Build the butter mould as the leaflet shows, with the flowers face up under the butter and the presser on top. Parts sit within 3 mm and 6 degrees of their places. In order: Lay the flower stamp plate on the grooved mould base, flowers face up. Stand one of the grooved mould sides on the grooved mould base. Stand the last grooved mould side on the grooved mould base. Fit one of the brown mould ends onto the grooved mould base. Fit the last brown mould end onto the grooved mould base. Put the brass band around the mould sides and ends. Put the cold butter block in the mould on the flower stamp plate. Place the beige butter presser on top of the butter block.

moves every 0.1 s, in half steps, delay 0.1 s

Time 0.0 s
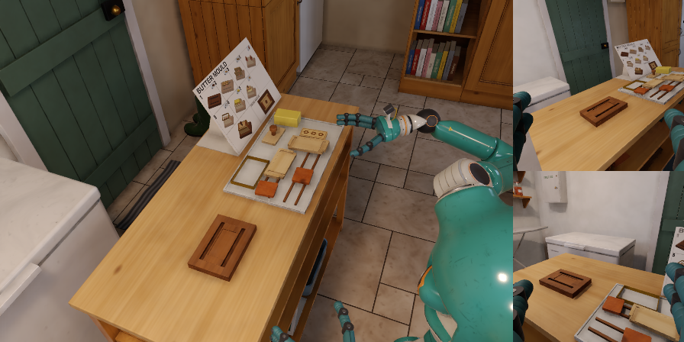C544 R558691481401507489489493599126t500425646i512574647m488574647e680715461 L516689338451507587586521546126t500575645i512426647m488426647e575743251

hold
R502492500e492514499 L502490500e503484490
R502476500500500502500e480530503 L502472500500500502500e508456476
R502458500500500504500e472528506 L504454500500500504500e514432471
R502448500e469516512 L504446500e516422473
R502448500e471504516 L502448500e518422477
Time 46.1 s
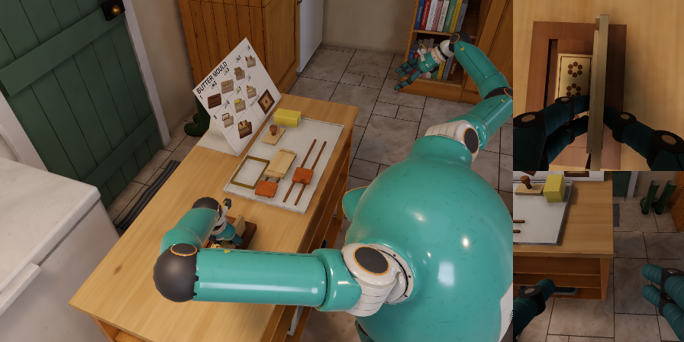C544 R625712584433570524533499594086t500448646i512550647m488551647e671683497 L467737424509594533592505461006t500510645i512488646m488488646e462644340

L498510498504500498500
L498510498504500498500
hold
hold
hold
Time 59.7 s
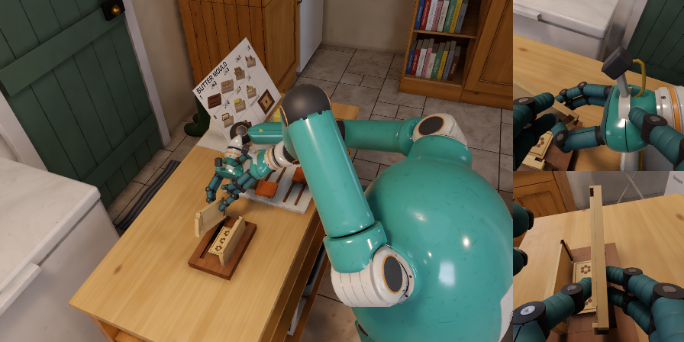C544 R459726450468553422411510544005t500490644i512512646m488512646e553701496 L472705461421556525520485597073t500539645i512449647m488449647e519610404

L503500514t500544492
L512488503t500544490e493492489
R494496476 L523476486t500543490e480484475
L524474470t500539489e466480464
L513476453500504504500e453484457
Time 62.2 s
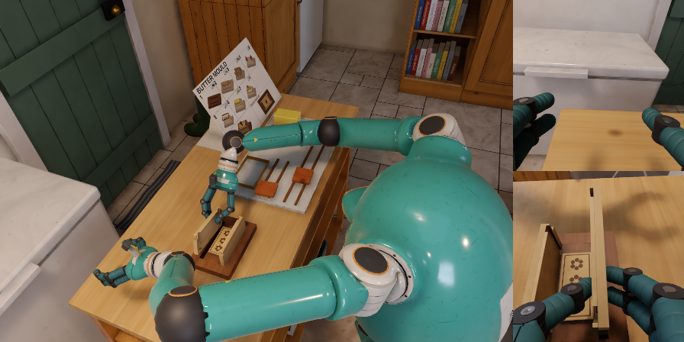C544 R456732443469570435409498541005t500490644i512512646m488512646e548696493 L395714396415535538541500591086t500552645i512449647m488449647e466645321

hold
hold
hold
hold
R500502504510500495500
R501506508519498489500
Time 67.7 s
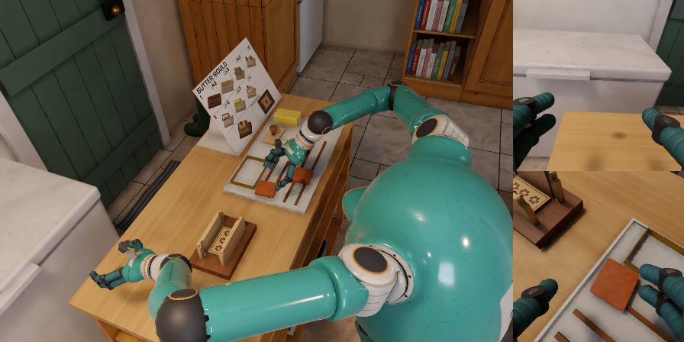C544 R506729485438578496482491598080t500451645i512548647m488548647e611687523 L395714396415535539541500591086t500552645i512449647m488449647e466646320

R576526559502544504500
R574530557502544504500
R568530553502540504500
R542518533500524502500
R513506511500508500500
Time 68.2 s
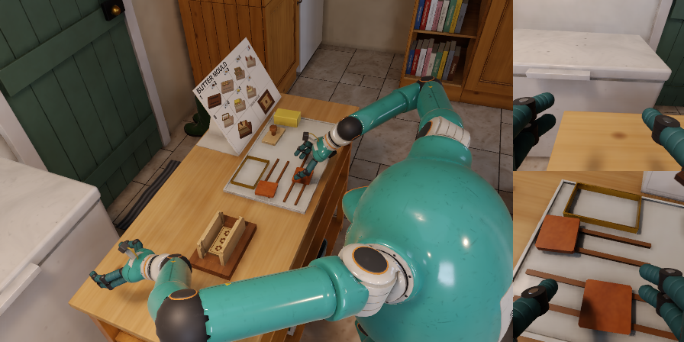C544 R525735500438575520519490598080t500451645i512548647m488548647e628685521 L395714396415535539541500591086t500552645i512449647m488449647e466646320

hold
hold
R500522500500502500500
R502544500
R502548500
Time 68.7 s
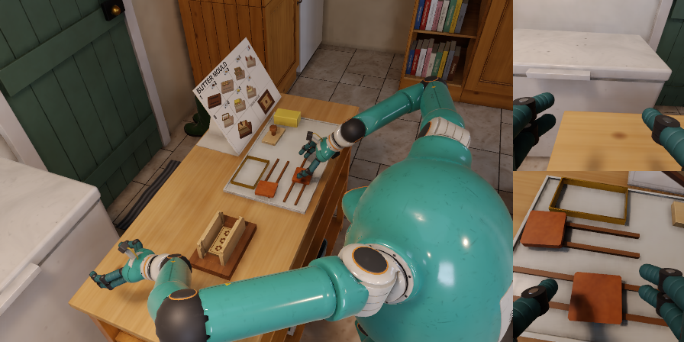C544 R527738501438575523523490597080t500451645i512548647m488548647e630686521 L395714396415535539541500591086t500552645i512449647m488449647e466646320

R500540500
R500530498
R500522498t500506500i500496500m500496500
R500514500t500513500i500488500m500488500
Rt500512500i500488500
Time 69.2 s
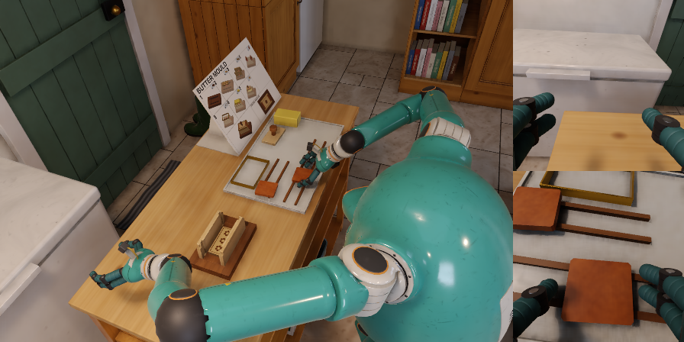C544 R527748501438575523524490597078t500452645i512547647m488548647e630693519 L395714396415535539541500591086t500552645i512449647m488449647e466646320

Rt500501500i500499500m500499500
Rt500507499i500495499m500494499
Rt500520496i500487498m500484498
Rt500531492i500478496m500475496
R498496500498502500500t500527493i500483497m500475495 L506498504502500498500t500496500i500504500m500504500
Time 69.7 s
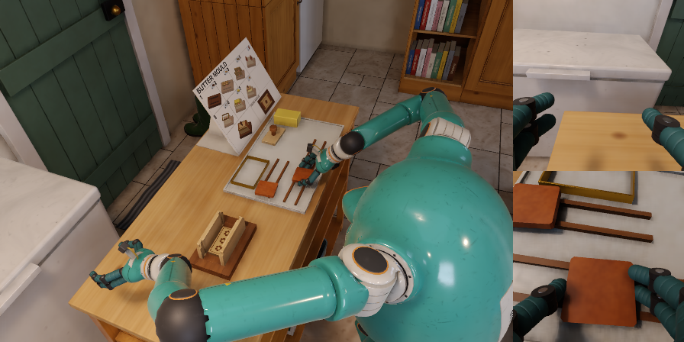C544 R527749501438575523524490597055t500464645i512531645m488542647e630694519 L395714396415535539541500591086t500552645i512449647m488449647e466646320

R488468495494504496500t500525493i500491499m500472495 L536486527509496491500t500488500i500511500m500512500
R475436488491508491500t500516496i500498500m500474496 L571472549513490483500i500511500m500512500
R456426477483514483500t500510498i500505501m500478497e410486520 L586468558516486479500t500492500i500512500m500512500
R438434464474520474500t500506499i500509502m500482498e369498515 L586470558516484477500t500496500i500512500m500512500
R423438457470522468500t500504500i500510503m500484499 L586470560516486477500t500494500i500512500m500512500
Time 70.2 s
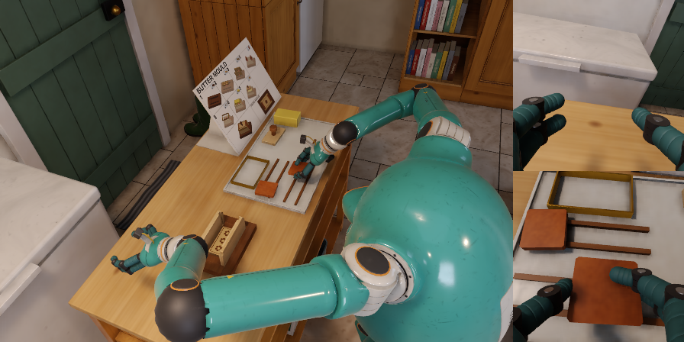C544 R522738498445581521530496595048t500467645i512520644m488545647e620691522 L408709405416541537535488593063t500541645i512460647m488461647e467641323

R419442454468524466500t500503500i500508502m500486499 L586476560516486477500t500489500i500512500m500511500
R417442452468524466500 L588478562518484477500t500488500i500506500m500505500
R419448450468524466500t500506499i500501500m500485499 L588482564518484477500t500493500i500502500m500501500e497474566
R417456450466526466500t500509498i500498499m500483498e369456459 L590482564518486477500t500494498i500507498m500508498e503474572
R417462452466526466500t500512498i500496499m500482498e385438454 L590482562516486477500t500497500i500502500m500502500
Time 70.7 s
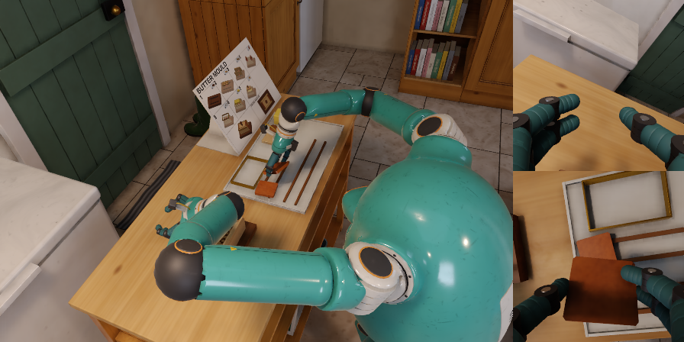C544 R501722485477597503552510585055t500463646i512530646m488542647e577689517 L432702421422553533516467593038t500529645i512474647m488474647e466635338

R419468454468526468500e396442445 L590484558516486477500t500494499i500505499m500504499
R425474457472524470500e408454437 L588486558518486477500t500500501i500499501m500499501
R452488475481516481500t500511498m500485498e443474458 L588488558518486477500t500497500i500503500m500503500
R482496493t500510498i500501500 L588486560516486477500t500501501i500498501m500499501
Rm500486498 L590486562516486477500i500499500
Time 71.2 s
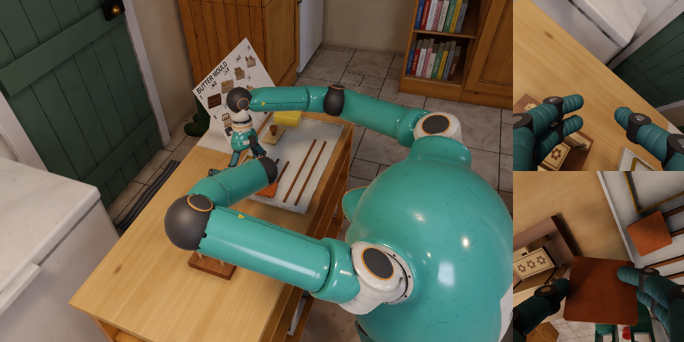C544 R482715473503598478572513569053t500464646i512526645m488542647e551675503 L457699437430564532495451587030t500524645i512477647m488478646e468630358

Rt500509498 L588488560518486477500i500498500m500498500
Rt500509499 L586496558518486477500
Rm500484498 L582502556516486477500
Rm500483498 L578506556516488479500
L572510553515488481500
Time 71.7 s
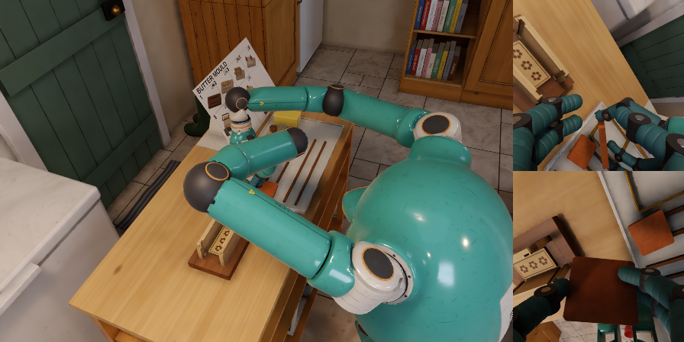C544 R482715473503597478572514568054t500464646i512527645m488542647e551675503 L482697454441573534471442576031t500525645i512476647m488476646e474630378

L543522545511492485500e517516543
L511530537507496490500
L499522520
L498510506
hold
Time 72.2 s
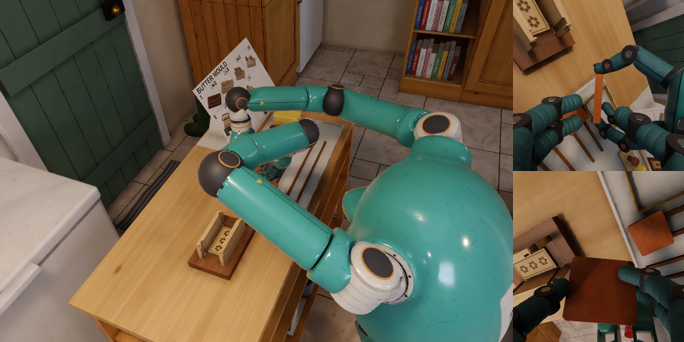C544 R482715473503597478572514568054t500463646i512527645m488542647e551675503 L492702465447577536459440569031t500525646i512476647m488476646e478635388

hold
L493516508498500500500t500497500i500503500m500503500
L487530517t500496499i500503499
L483534519498502500500t500488496i500510497m500509497
L481530517t500495500i500505500m500505500
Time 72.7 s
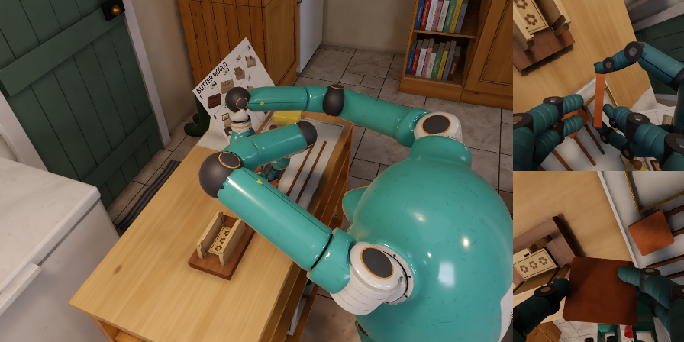C544 R482715473502597478572514568054t500463646i512527645m488542647e551675503 L490706467447577535460440569026t500521645i512479646m488479646e477638390

R500498500 L483526513
L487522509t500500502i500502502m500502502
L492512505t500497501i500504501m500504501
L496506502t500496500i500505500m500505500
Lt500495500i500506500m500506500
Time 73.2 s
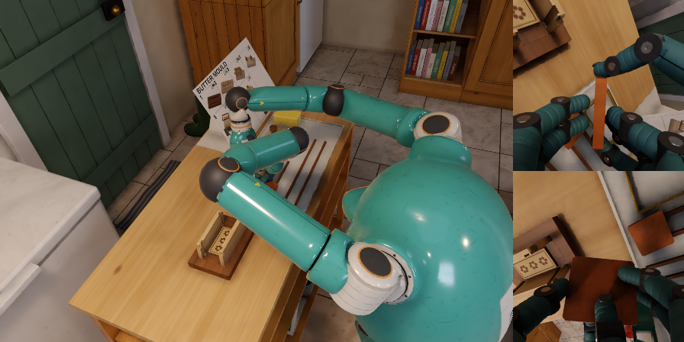C544 R482715473502597478572514568054t500463646i512527645m488542647e551675503 L486712470447577535460441570015t500516645i512484647m488484647e477642391

Lt500495500i500506500m500506500
Lt500501500i500506500m500506500
Lt500493497i500506497m500506497
Lt500482491i500513494m500513494
Lt500471484i500519490m500519490
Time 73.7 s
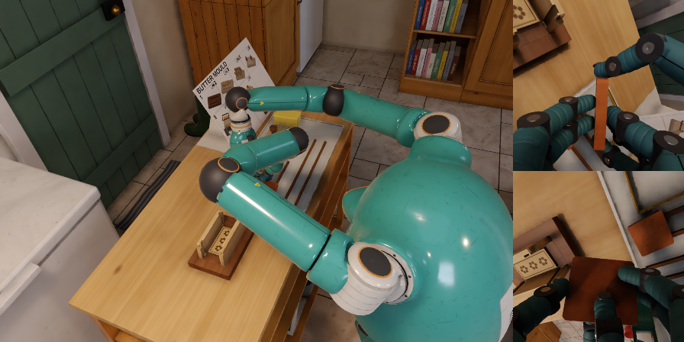C544 R482715473502597478572514568054t500463646i512527645m488542647e551675503 L486712470447577535460441570006t500514646i512491647m488491647e477642391

Rt500508499m500488499 Lt500471483i500521489m500521489
Rt500503500m500496500 Li500522489
R500500500502500502500t500499500i500501500m500501500 Lm500522489
Rt500498500i500502500m500502500
Rt500497500i500504500m500503500
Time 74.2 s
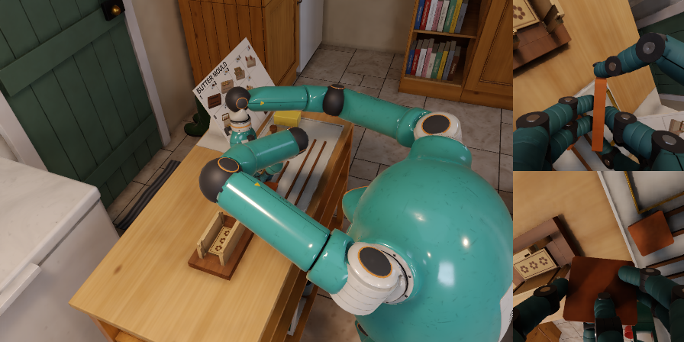C544 R481714473502598478572514568056t500462646i512527645m488543647e551675503 L486712470447577535460441570004t500511645i512490647m488491647e477642391

Rt500496500i500505500m500504500
R500496502t500489500i500518501m500510500
R501466510i500517501m500507500
R507436521504500502500m500502500e509446513
R519434539515500509500i500506500m500497499e530442528 L500500500
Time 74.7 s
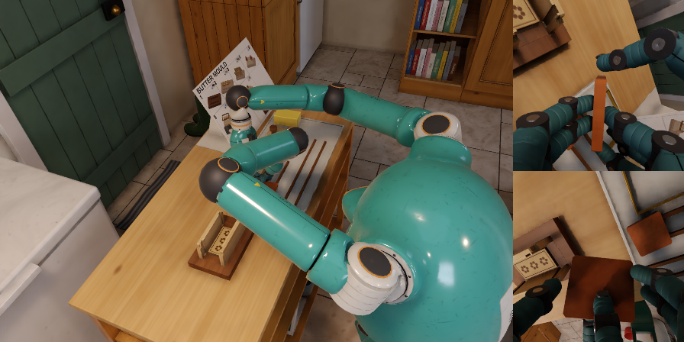C544 R482712474502598478572514568077t500452646i512542646m488551647e551674504 L486712470447577535460441570004t500511645i512490647m488491647e477642391

R536446559525500516500e551460542 L500500500500496498500
R551460574531500522500m500498500e574472553 L492498493501476490500
R558472584536502527500 L487494487503456484500
R562482589540502527500 L483492483505448482500
R564488589542500527500 L483494481505448480500
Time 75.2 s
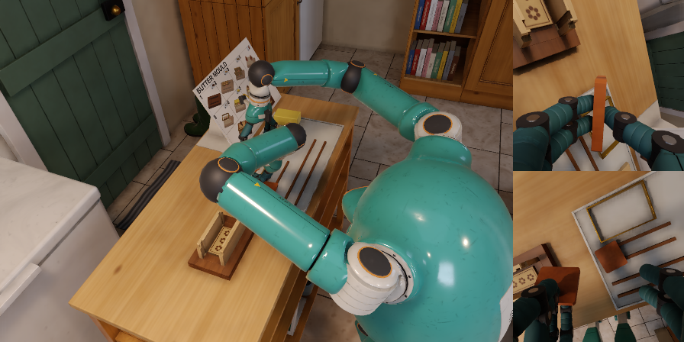C544 R493698494482598507570508571081t500450646i512548646m488549647e573662518 L484711468447581525441444558004t500511645i512490647m488491647e477643392

R562496587542500527500 L483494481505448480500
R555504578536500525500 L483494481505448482500
R533504548521500514500 L483496481505448482500e498504498
R511502517 L481500481505446480500e496504496
R500500500502500500500 L479500481505446480500
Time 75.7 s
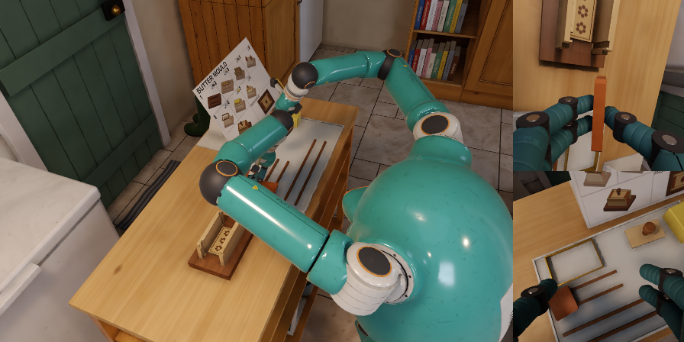C544 R506697513464587534569501572081t500450646i512548646m488548647e593661524 L480710462454589506414454522004t500511645i512490647m488491647e476645392

R498502498 L481500481505448480500
L483498481505448482500
L481500479505448482500
L479500481505448480500
L479500481505448480500
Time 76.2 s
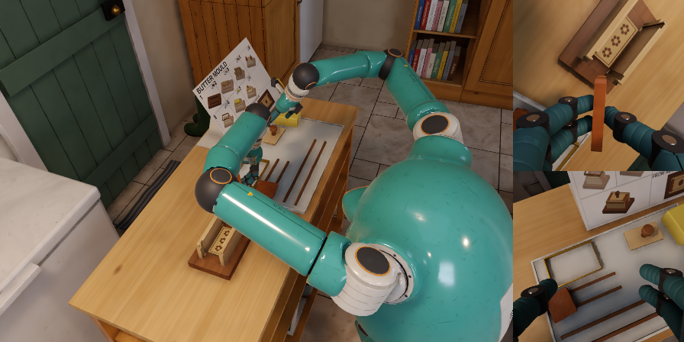C544 R506697513463586535569500572081t500450646i512548646m488548647e594661524 L475711456474596491409473468004t500511645i512490647m488490647e473649388

L481500479505448480500e485506479
L481502479505448480500
L479504479505448482500
L479506479505448480500
L481510479505450480500
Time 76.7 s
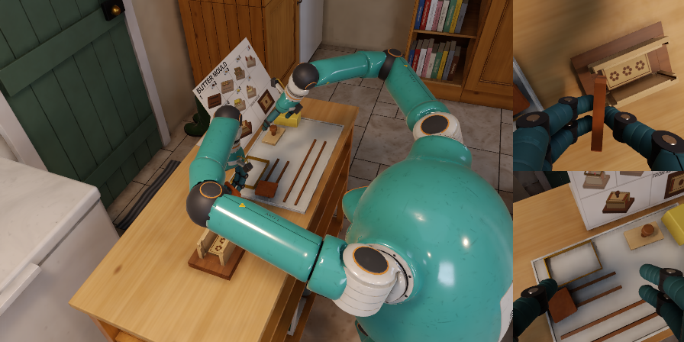C544 R506697513463586535569500572081t500450646i512548646m488548647e594661524 L471711451495599489430489430004t500511645i512490647m488490647e469651383

L483514481505454482500
L487526487503466488500
L493534491503480492500e493514485
L498524496500490496500e497506492
Lt500473485i500522488m500522488
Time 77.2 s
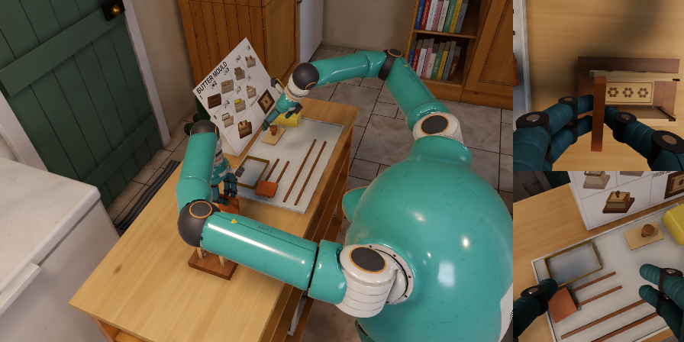C544 R506697513463586535569500572081t500450646i512548646m488548647e594661524 L467717447513599495460500408004t500511645i512490647m488490647e465656375

L500502500500500500500
hold
hold
hold
L500502500504500502500
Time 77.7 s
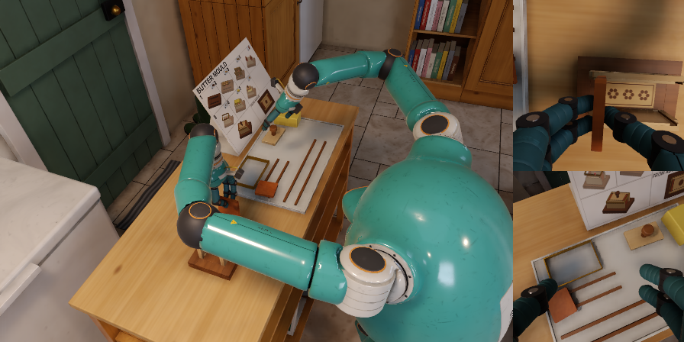C544 R506697513463586535569500572081t500450646i512548646m488548647e594661524 L467718446513599495460500408004t500511645i512490647m488491647e465656375

L500506500510500507500
L498510500513498509500
L498510500513498509500
L498510500
L500510500
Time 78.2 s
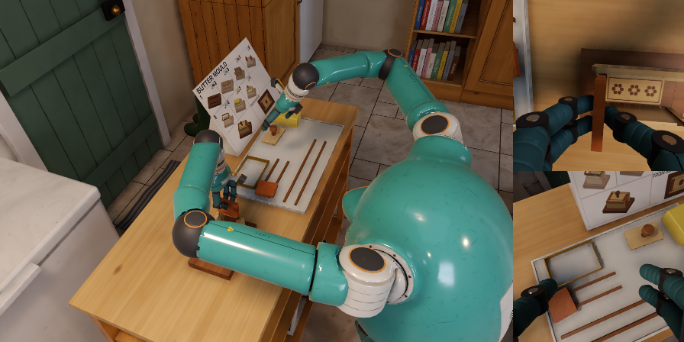C544 R506697513463586535569500572081t500450646i512548646m488548647e594661524 L466720447507600504461506408004t500511645i512490647m488491647e463657370

L500510500
L500508496
L502506494
L502504496
L504504500
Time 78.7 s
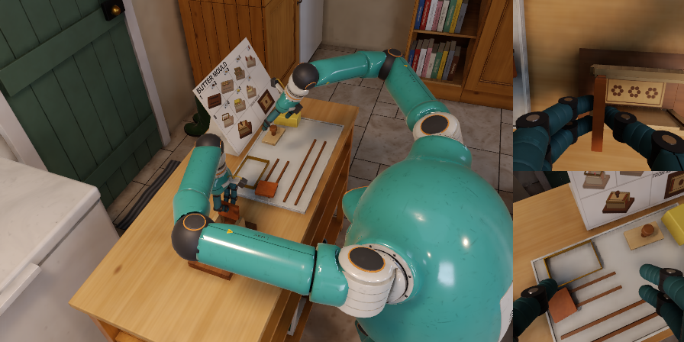C544 R506697513463586535569500572081t500450646i512548646m488548647e594661524 L467722446507600504461506408004t500511645i512490647m488491647e463658369

L502504502
L500506502498500498500
L496508502496500494500
L494508504497502490500
L492508503497502490500
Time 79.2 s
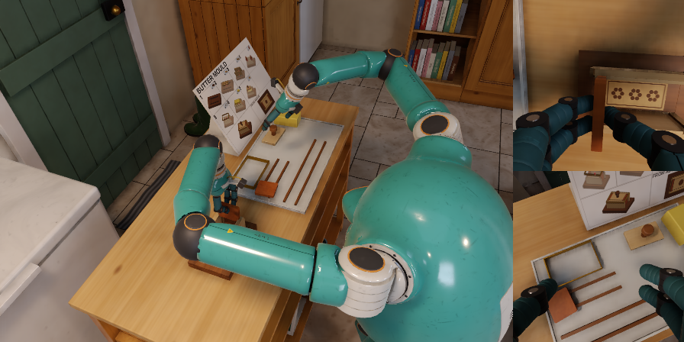C544 R506697513463586535569500572081t500450646i512548646m488548647e594661524 L466724446510599502461506408004t500511645i512490647m488491647e463659370

L494508502497500492500
hold
hold
hold
L500514500
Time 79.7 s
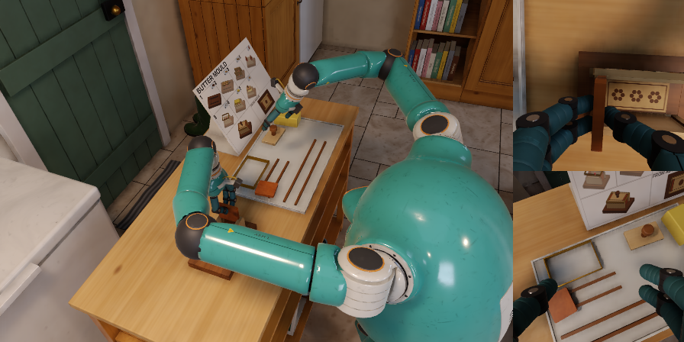C544 R506697513463586535569500572081t500450646i512548646m488548647e594661524 L466725447515599500461506408004t500511645i512490647m488491647e463661372

L500528500498500498500
L500534500
L500532502
L500530500
L502526500
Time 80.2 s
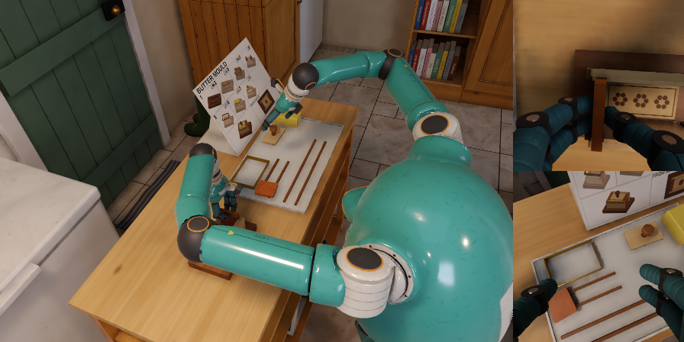C544 R506697513463586535569500572081t500450646i512548646m488548647e594661524 L466732447516599499461506408004t500511645i512490647m488491647e463665373

L502522500
L500516500t500480490i500517492m500517492
Lt500493497i500506497m500506497
Lt500501500i500499500m500499500
L500502500500498502500t500502500i500498500m500498500
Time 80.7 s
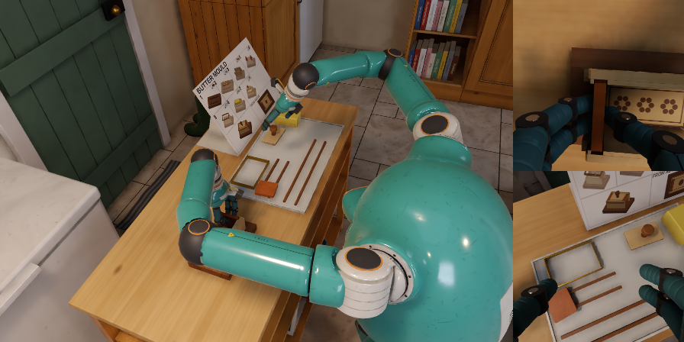C544 R506697513463586535569500572081t500450646i512548646m488548647e594661524 L466736447516599500461506408005t500512645i512490647m488490647e463668373

Lt500503500i500497500m500497500
L500500500500500500500t500504500i500496500m500496500
L500494500t500509500i500492500m500491500
L504466504502494498500t500506500m500493500e500478498
L507440509502488494500t500502500i500496500m500496500e500466498
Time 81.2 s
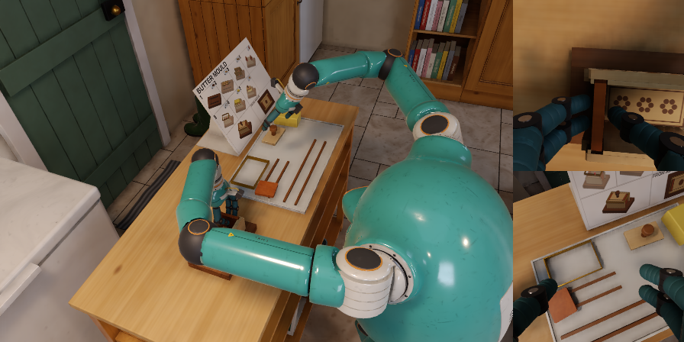C544 R506697513464586535569500572081t500450646i512548646m488548647e594661524 L466734447516599501463506407022t500521645i512482647m488481647e463666373

L515442521505474490500t500508500i500491500m500491500
L524460534507460484500t500516500i500483500m500484500
L531472542509452481500t500523500i500477500m500477500
L535482545510448479500t500520500i500479500m500479500
L535496543510446479500t500513500
